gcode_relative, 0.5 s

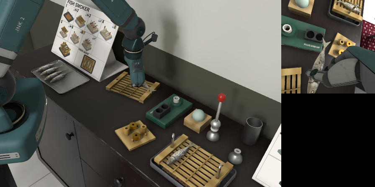R 455 259 989, -10 58 -81, 8 -80 -59, 0, tips 50 33 122, 20 48 121, 5 40 64. Base. Camera 343 -625 1597, 12 79 -60, 99 -15 1

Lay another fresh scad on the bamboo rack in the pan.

G91 G1 X32.3 Y-49.7 Z0.8 A-1.0 B0.9 C-19.0 S0.6
